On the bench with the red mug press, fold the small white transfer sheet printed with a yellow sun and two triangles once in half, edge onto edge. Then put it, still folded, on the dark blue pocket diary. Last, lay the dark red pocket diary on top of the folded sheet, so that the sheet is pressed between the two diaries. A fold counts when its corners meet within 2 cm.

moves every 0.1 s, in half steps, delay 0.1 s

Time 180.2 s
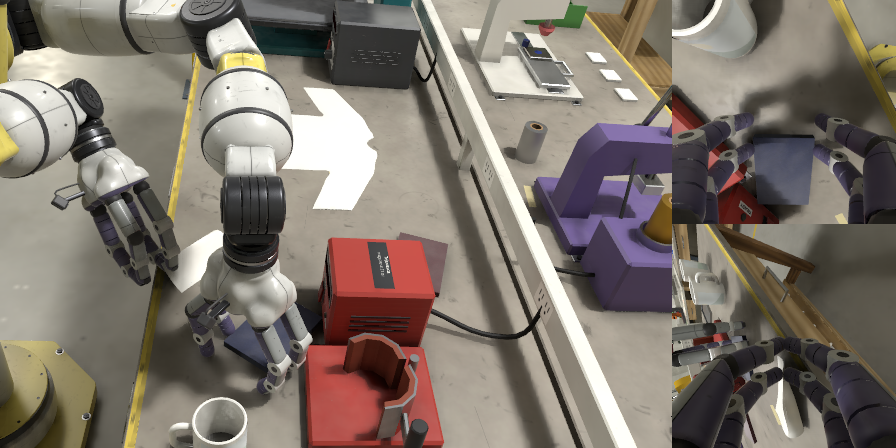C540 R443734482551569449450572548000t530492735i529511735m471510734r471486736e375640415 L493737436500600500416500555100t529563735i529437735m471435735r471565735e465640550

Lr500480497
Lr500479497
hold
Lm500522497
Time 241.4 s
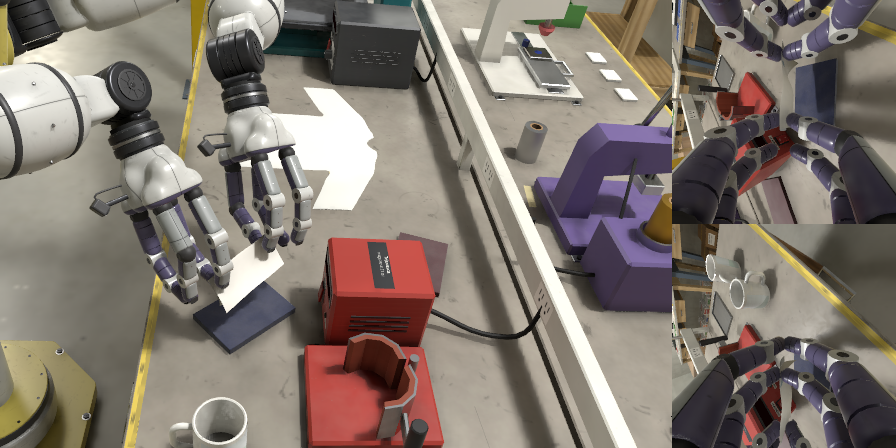C540 R471708449546577455445564553000t530492735i529511735m471506732r471484737e362628394 L501706480530575441446564554006t529515734i529484735m471477735r471523734e468634648

hold
hold
hold
hold
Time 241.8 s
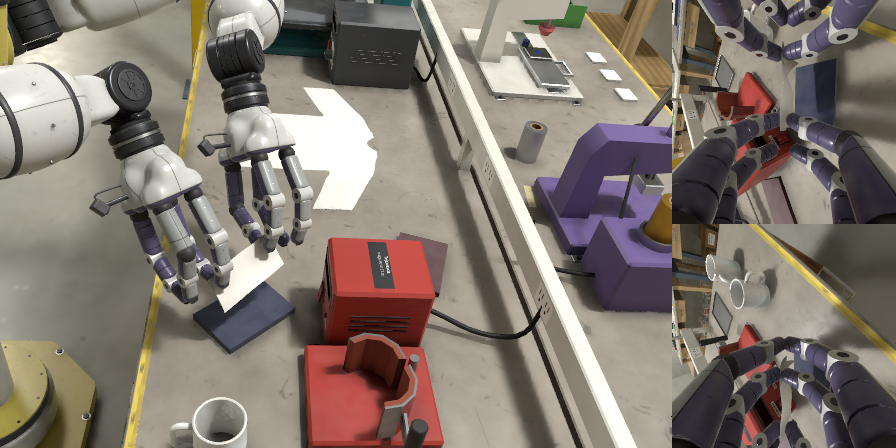C540 R471708449546577455445564553000t530492735i529511735m471506732r471484737e362628394 L501706480530575441446564554006t529515734i529484735m471477735r471523734e468634648

hold
hold
hold
hold
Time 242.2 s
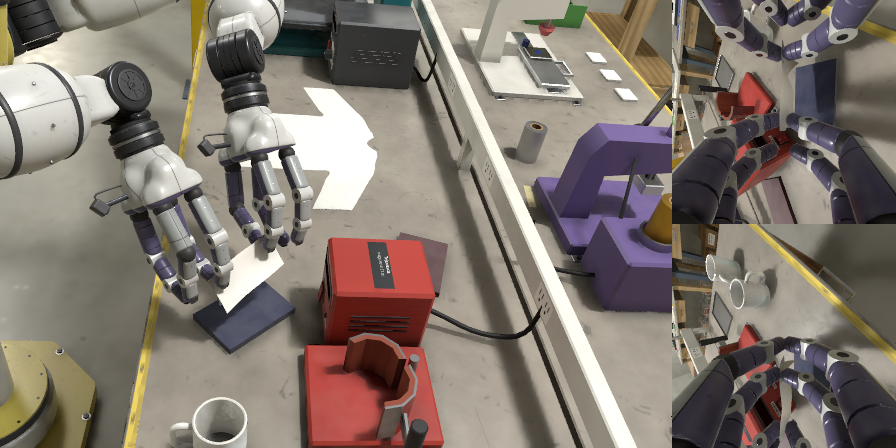C540 R471708449546577455445564553000t530492735i529511735m471506732r471484737e362628394 L501706480530575441446564554006t529515734i529484735m471477735r471523734e468634648

hold
hold
hold
hold
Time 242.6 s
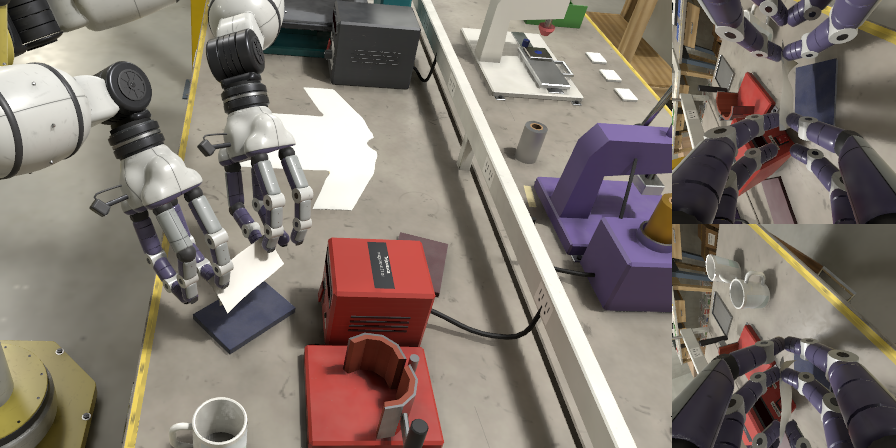C540 R471708449546577455445564553000t530492735i529511735m471506732r471484737e362628395 L501706480530575441446564554006t529515734i529484735m471477735r471523734e468634648

hold
hold
hold
hold
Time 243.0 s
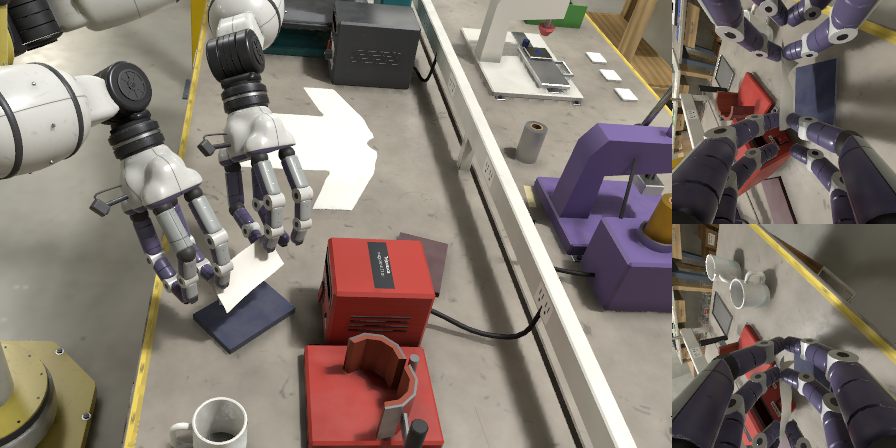C540 R471708449546577455445564553000t530492735i529511735m471506732r471484737e362628395 L501706480530575441446564554006t529515734i529484735m471477735r471523734e468634648

hold
hold
hold
hold
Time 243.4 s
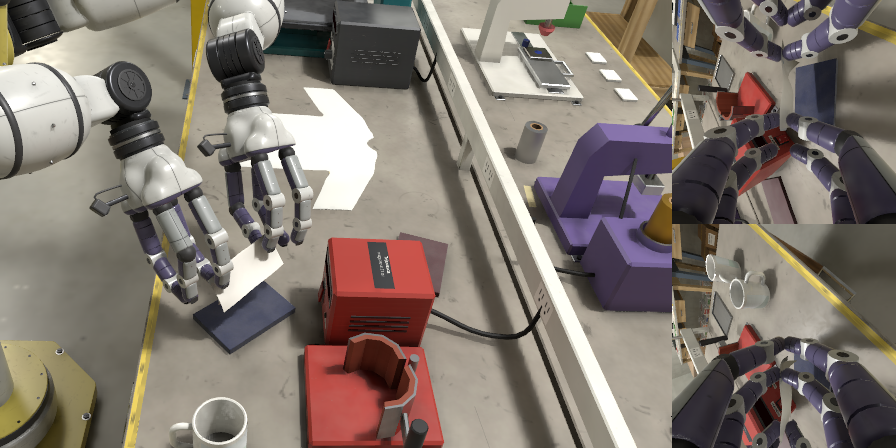C540 R471708449546577455445564553000t530492735i529511735m471506732r471484737e362628395 L501706480530575441446564554006t529515734i529484735m471477735r471523734e468634648

hold
hold
hold
hold
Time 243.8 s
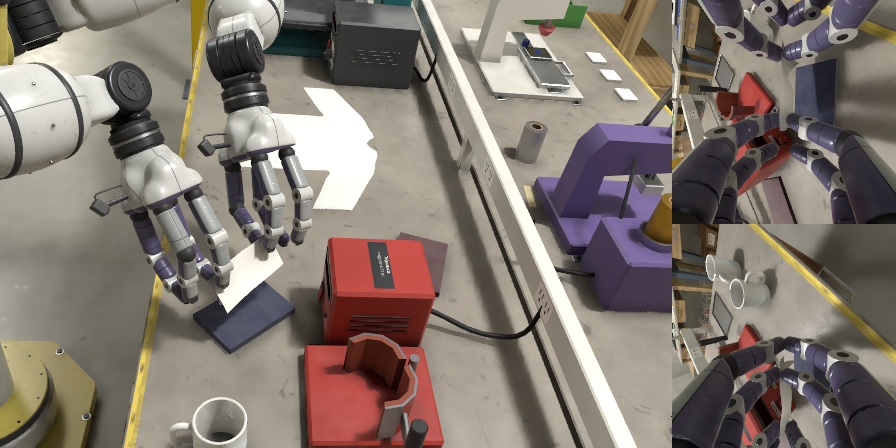C540 R471708449546577455445564553000t530492735i529511735m471506732r471484737e362628395 L501706480530575441446564554006t529515734i529484735m471477735r471523734e468634648

hold
hold
hold
hold
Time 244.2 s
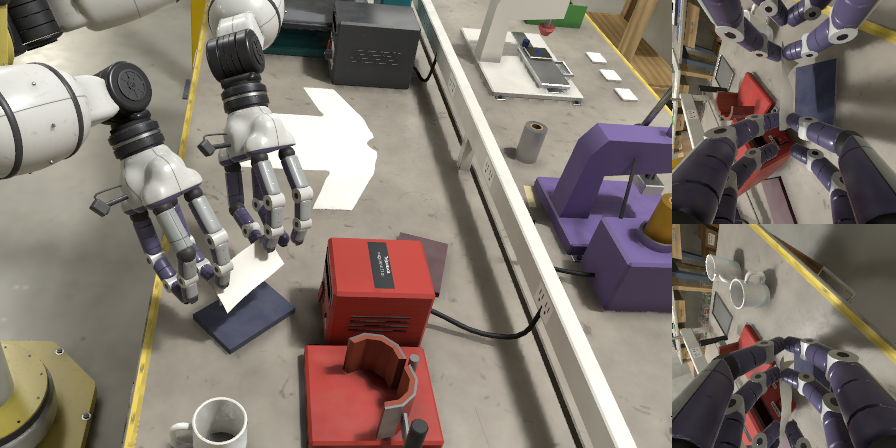C540 R471708449546577455445564553000t530492735i529511735m471506732r471484737e362628395 L501706480530575441446564554006t529515734i529484735m471477735r471523734e468634648

hold
hold
hold
hold
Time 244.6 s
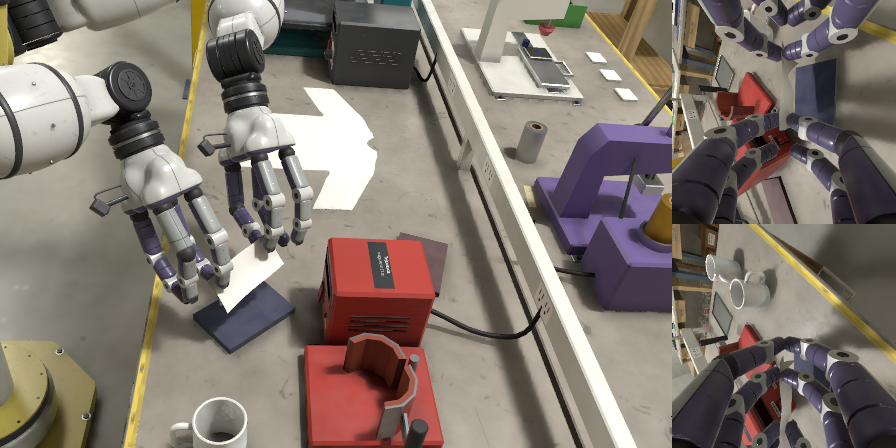C540 R471708449546577455445564553000t530492735i529511735m471506732r471484737e362628394 L501706480530575441446564554006t529515734i529484735m471477735r471523734e468634648

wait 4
Lt500495500i500506500m500506500r500495500
hold
Lt500495500i500506499m500506499
Lt500494499i500507499m500506499r500495500
L502502499502500499500t500498499i500503499m500506500r500495500
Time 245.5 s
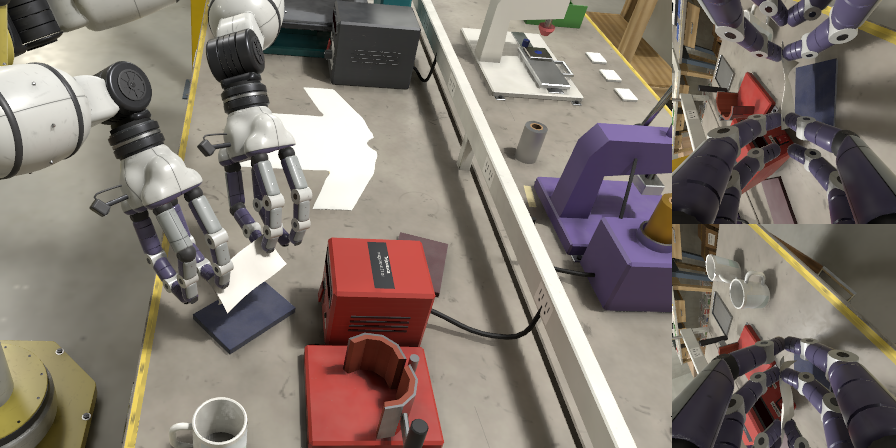C540 R471708449546577455445564553000t530492735i529511735m471506732r471484737e362628395 L501706480530575441446564554000t529512735i529487736m471483735r471519734e468634648

L504508495503498498500r500495500
L506512491505494497500m500505500r500495500
L506516488505492494500m500506500r500495500
L505512489504494495500m500506500r500495500
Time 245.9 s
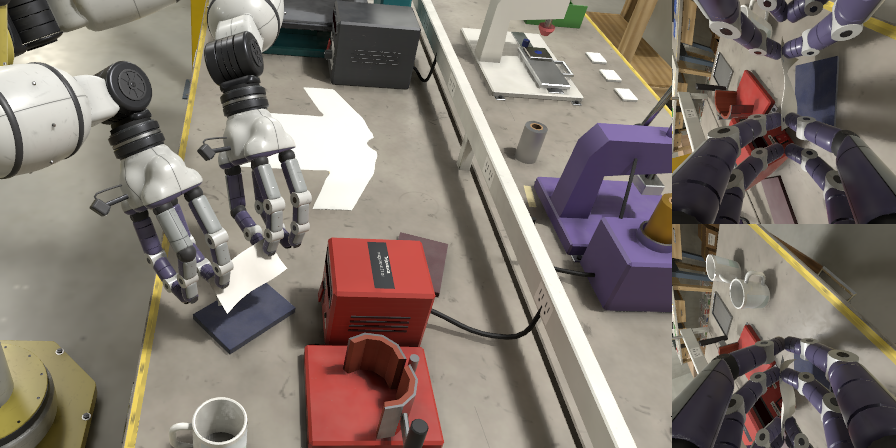C540 R471708449546577455445564553000t530492735i529511735m471506732r471484738e362628395 L502708480532576443446564554000t530513735i529487736m471489735r471513735e468633645

Lm500506499r500494499
Lr500493499
L501500502t500497499i500505498m500506498r500495498
Lt500493497i500511495m500511495r500490495
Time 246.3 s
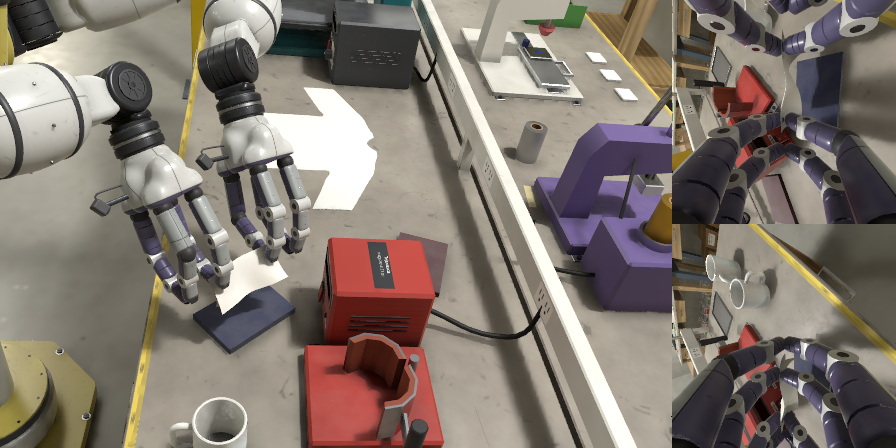C540 R471708449546577455445564553000t530492735i529511735m471506732r471484738e362628395 L503709478535576445446564554000t530513735i529487736m471490736r471512736e469633642

Lt500489496i500516494m500516493r500485493
L502502499t500488495i500517493m500518492r500484493
R506516498499500498500 L508518497499500498500r500484493
R515538494497500495500 L514540495497500495500
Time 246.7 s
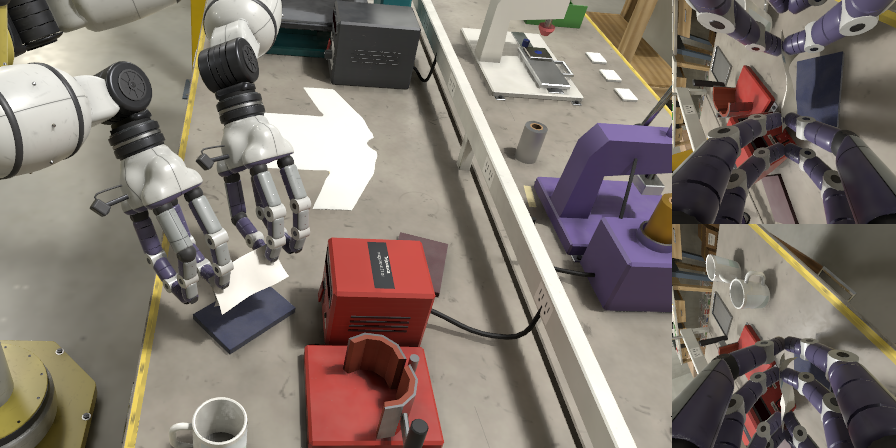C540 R471708449546577455445564553000t530492735i529511735m471506732r471484738e362628395 L503709478535576445446564554000t530512735i529487736m471491736r471511735e469633642

R521556495493500493500 L521556495493500493500
R521556495493500493500 L520558498493500493500e507532507
R511546502494500492500 L512546499493500493500
R502536503 L501536502494500495500
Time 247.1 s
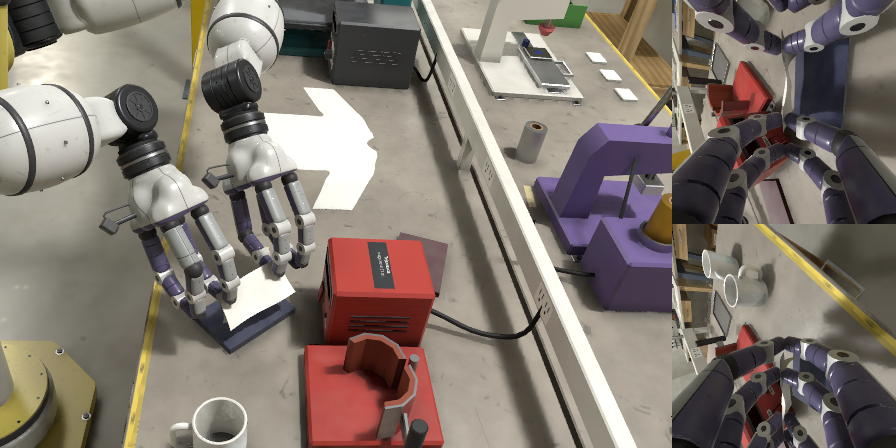C540 R475718448548573451447568551000t530492735i529511735m471506732r471484738e365632397 L507719477538573443448568552000t530512735i529487736m471491736r471511735e471638642

R493532507498498497500 L493532507
R489528512 L489528512
R483524517501500502500 L484522516
R483522517504500502500 L484522519503500500500
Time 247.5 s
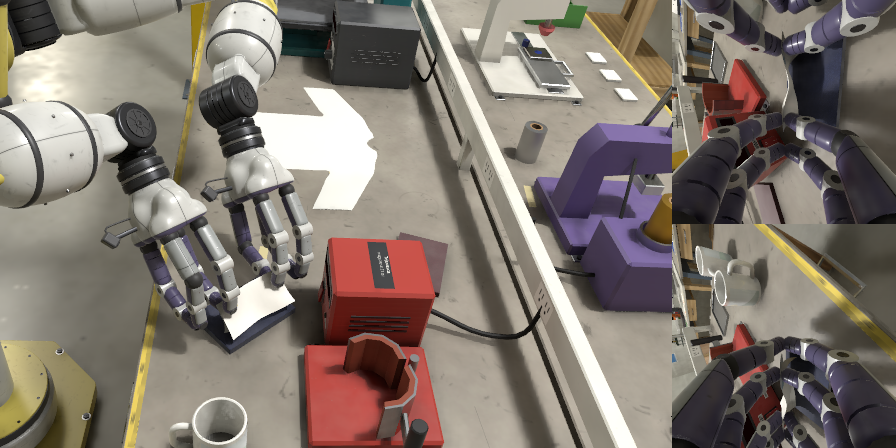C540 R474725450550570450449571549000t530492735i529511735m471506732r471483738e367636398 L506726479540570441450570550000t530512735i529487736m471491736r471511735e471644645

R483524517505500504500 L482526520505500504500
R484524516503500505500 L484526516
R484516516503500505500e503502505 L484518516505500504500
R485510518505500504500 L486512515505500504500
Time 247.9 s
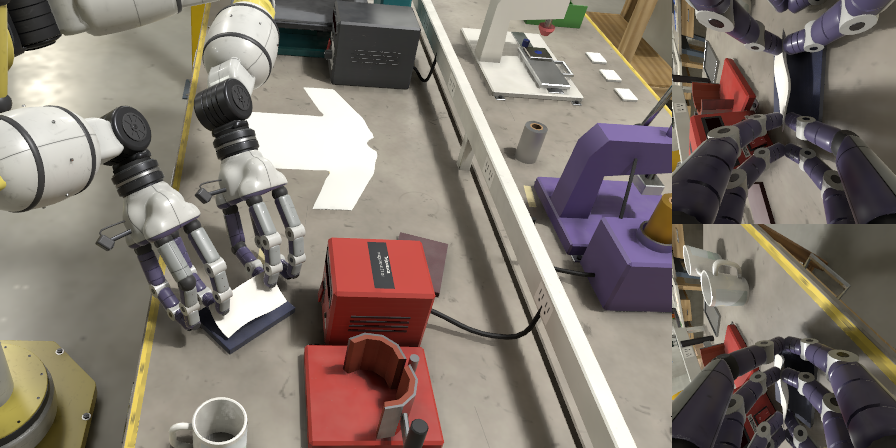C540 R471729453549572452448569550000t530492735i529511735m471506732r471484738e367638398 L503731482539572442449569551000t530512735i529487736m471491736r471511735e471645646

R489506512 L490506510
R493508507 L492506506
R496504505
hold
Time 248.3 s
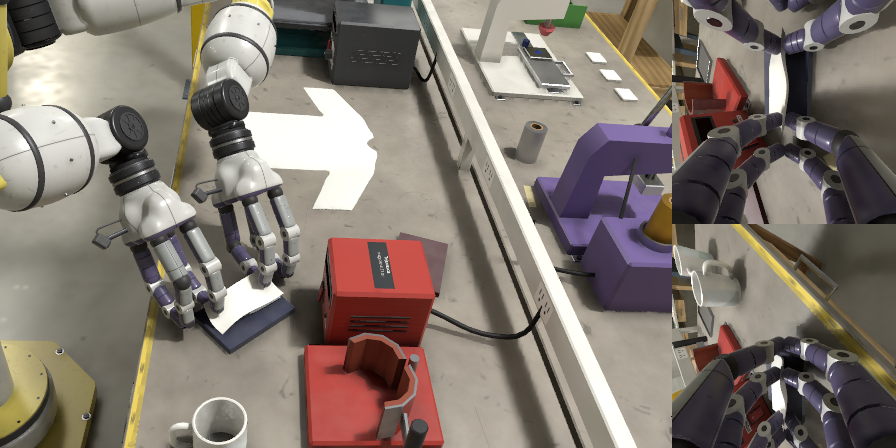C540 R468731455548574453447567552000t530492735i529511735m471506732r471484738e368639398 L500733485538574444448567553000t530512735i529487736m471491736r471511735e471645648

hold
hold
hold
R500500500
hold
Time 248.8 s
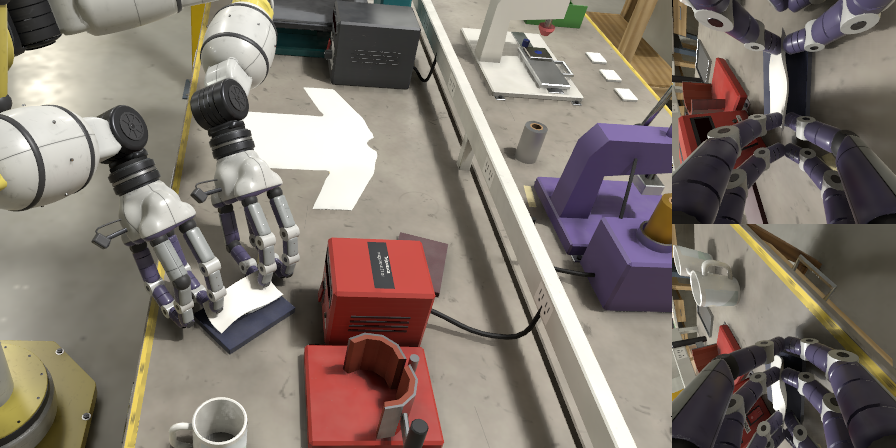C540 R468731456548574453447567552000t530492735i529511735m471506732r471484738e368639398 L500733485537574444447567553000t530512735i529487736m471491736r471511735e471645647

hold
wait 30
R503500498 L503496498
R505498497 L505492497
R507500493 L507492493e498488494
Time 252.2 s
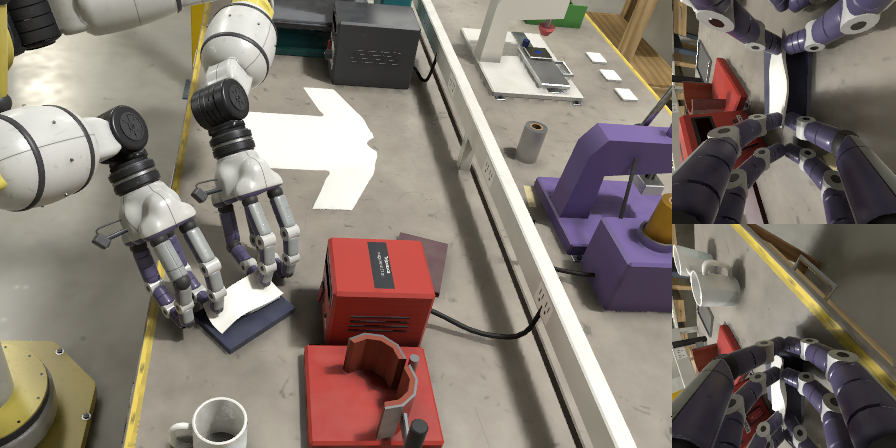C540 R468731455548574453447567552000t530492735i529511735m471506732r471484738e368639398 L501732485537574444447567553000t530512735i529487736m471491736r471511735e471645647

R509500491 L509496491
R509502491 L509498491
R510498493500500500500 L507498493
L503500498
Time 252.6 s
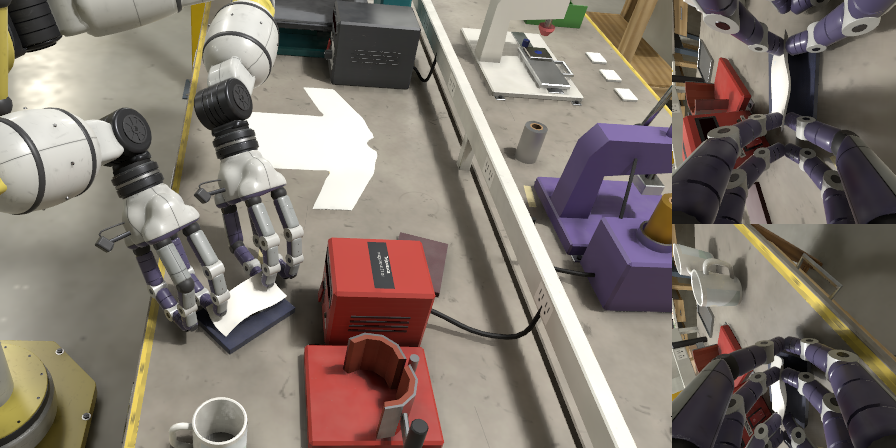C540 R470731454548574453447567552000t530492735i529511735m471506732r471484738e367639398 L502731483537574444447567553000t530512735i529487736m471491736r471511735e471643646

L502500499
hold
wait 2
Lt500500499i500497500m500497500r500503500
hold
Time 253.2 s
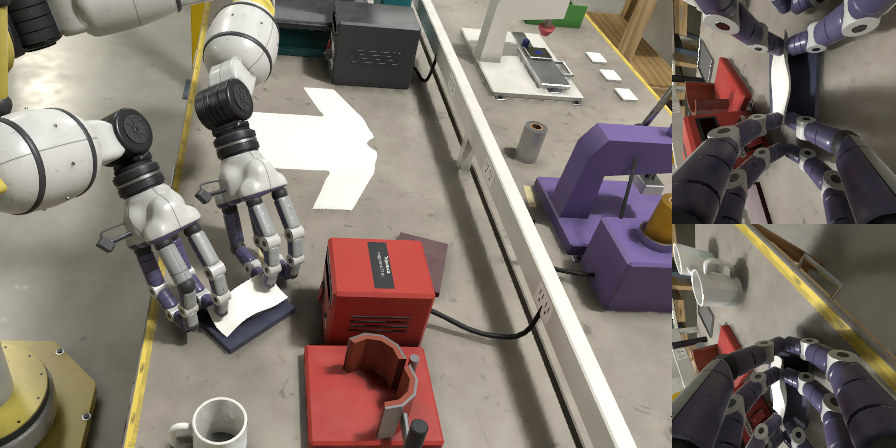C540 R470731454548574453447567552000t530492735i529511735m471506732r471484738e367639398 L502731483537574444448567553000t530512735i529487736m471491736r471511735e471643645

hold
Li500497500m500497500r500502500
Lr500501499
Li500497499m500497499
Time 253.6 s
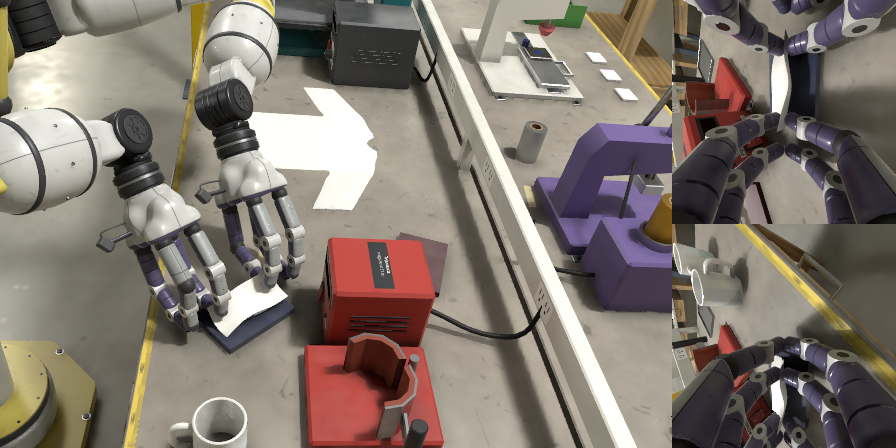C540 R470731454548574453447567552000t530492735i529511735m471506732r471484738e367639398 L502731483537574444447567553003t530512734i529484736m471488736r471514735e471643645

Lm500497499
Li500497499
Lm500499500
Li500497499
Li500497499
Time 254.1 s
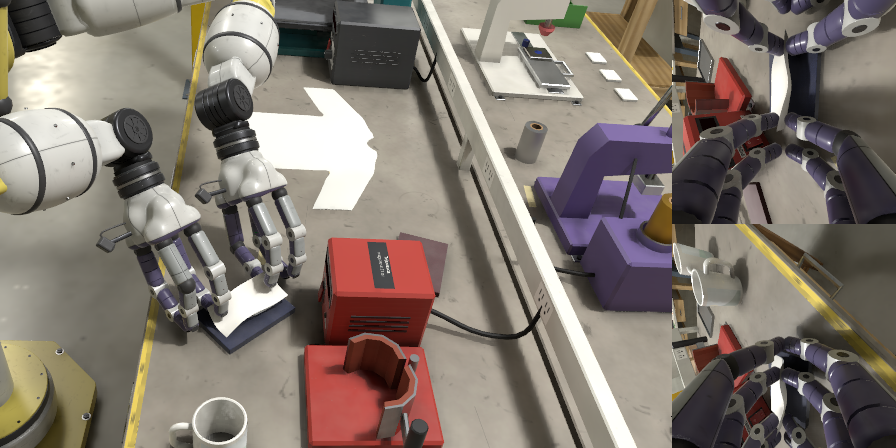C540 R470731454548574453447567552000t530492735i529511735m471506732r471484738e367639398 L502731483537574444447567553007t530512734i529480734m471485735r471515734e471643645

hold
Li500497499
Li500497500
Li500496500
Li500495501
Li500495501
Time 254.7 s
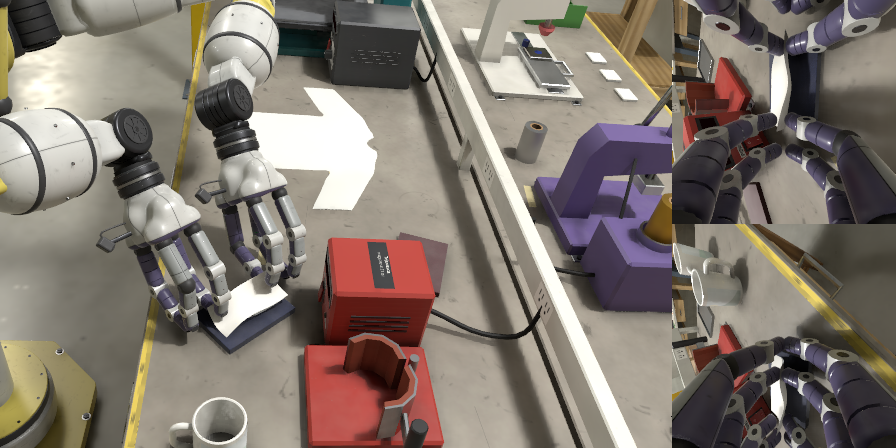C540 R470731454548574453447567552000t530492735i529511735m471506732r471484738e367639398 L502731483537574444447567553011t530512734i529476733m471485735r471515734e471643645

Li500495501
Li500496500
Li500496500
Li500496500
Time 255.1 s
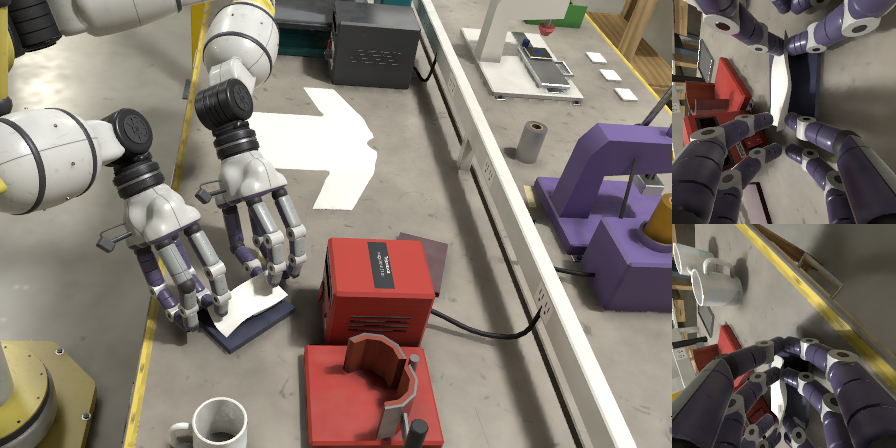C540 R470731454548574453447567552000t530492735i529511735m471506732r471484738e367639398 L502731483537574444447567553018t530512734i529469734m471485735r471515734e471643645

Li500495501
Li500495501
Li500495500
Li500497500
hold
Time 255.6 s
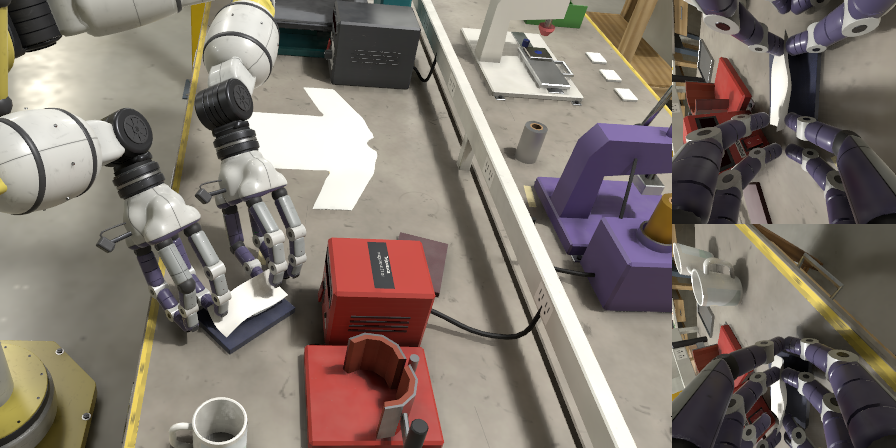C540 R470731454548574453447567552000t530492735i529511735m471506732r471484738e367639398 L502731483537574444447567553025t530512734i529462734m471485735r471515734e471643645

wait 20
L506500505
L512500514
L521500522
L524500527
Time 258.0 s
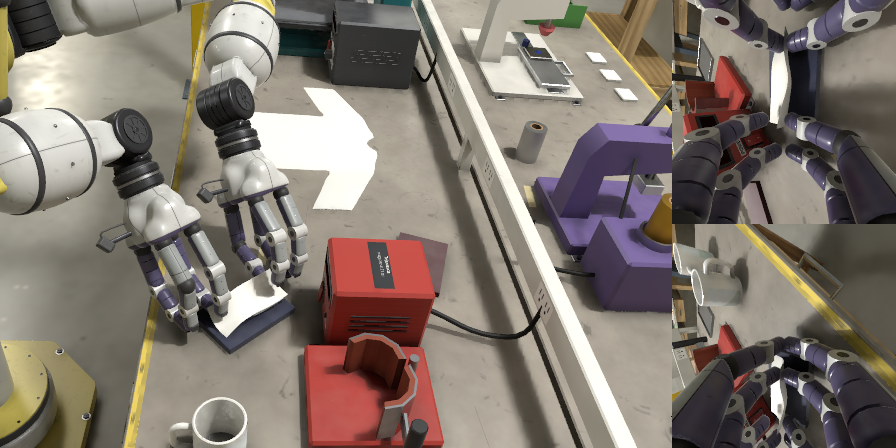C540 R470731454548574453447567552000t530492735i529511735m471506732r471484738e367639398 L504731485537574444447567553025t530512734i529462735m471485735r471515734e470644648

L523498530
L517496532501500502500
L514490534503498500500e490494527
L510488535503498500500
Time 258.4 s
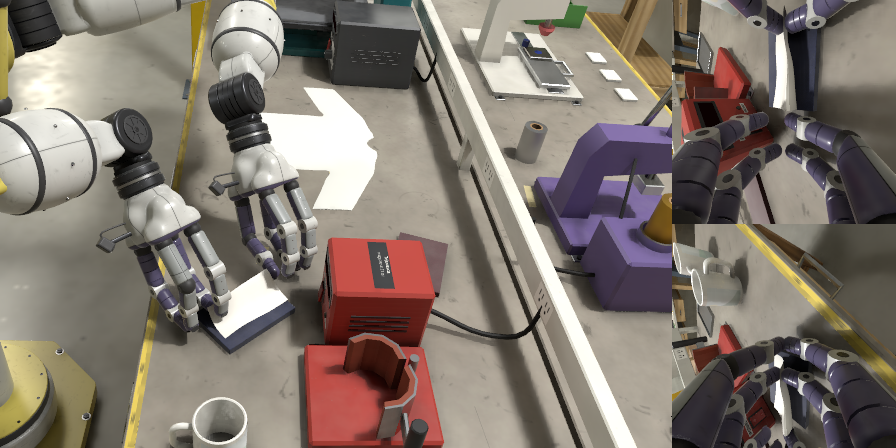C540 R470731454548574453447567552000t530492735i529511735m471506732r471484738e367639398 L509731491537574444447566553025t530512734i529462735m471485735r471515734e468645654

L509484533504498499500
L507488534506498501500
L510484532506498501500
R499500498 L511482534507498503500
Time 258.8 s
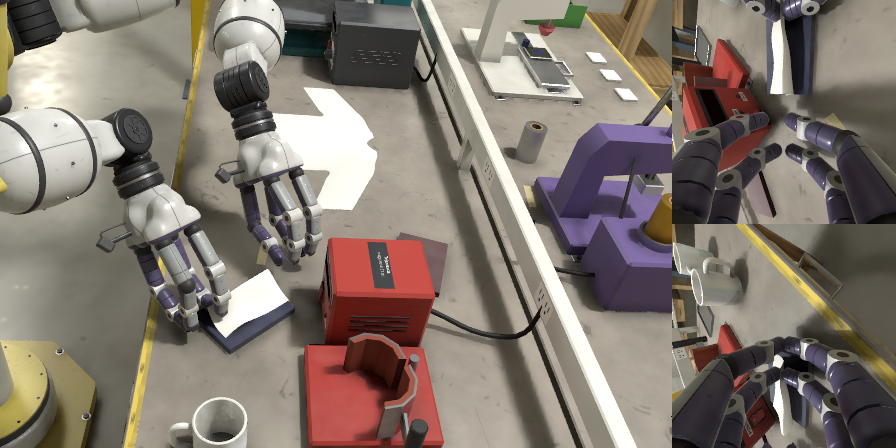C540 R470731454548574453447567552000t530492735i529511735m471506732r471484738e368639398 L510728499538576447446565554025t530512734i529462735m471485735r471515734e465644660

L510480532508498504500
L512480531508496504500
L512480531508496504500e489484512
L511482534508498504500
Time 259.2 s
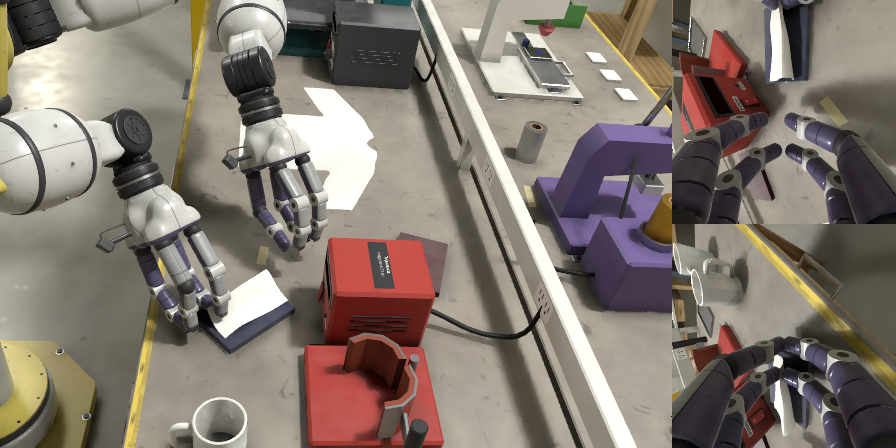C540 R470731453548574453447567552000t530492735i529511735m471506732r471484738e368639397 L512724505537578450445562556025t530512734i529462735m471485735r471515734e463643663

L512480531508498504500
L511480529508498504500
L511484522507498503500
L507490517
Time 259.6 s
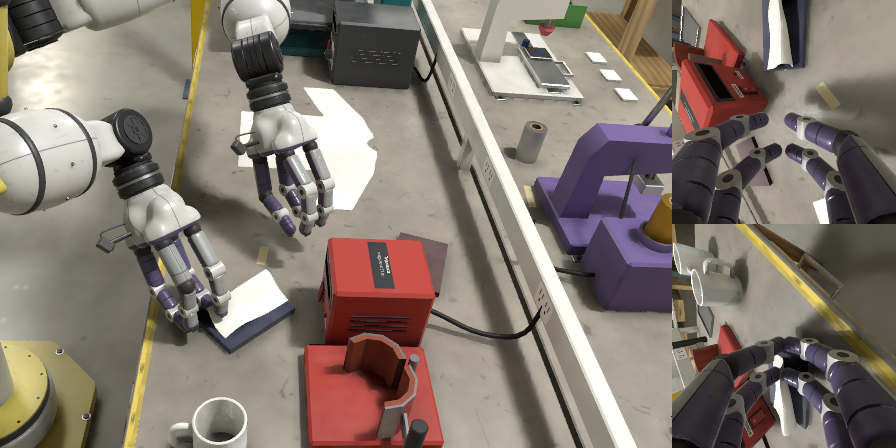C540 R470731453548574453447567552000t530492735i529511735m471506732r471484738e367639397 L514720512535582454442557558025t530512734i529462735m471485735r471515734e461642666

hold
hold
hold
hold
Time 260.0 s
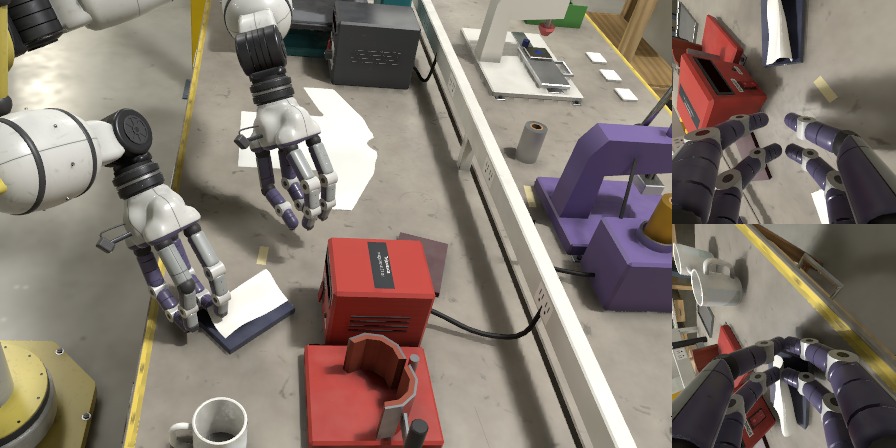C540 R470731453548574453447567552000t530492735i529511735m471506732r471484738e367639398 L515719514535583455442556559025t530512734i529462735m471485735r471515734e460641667

hold
L500500500501500502500
hold
hold
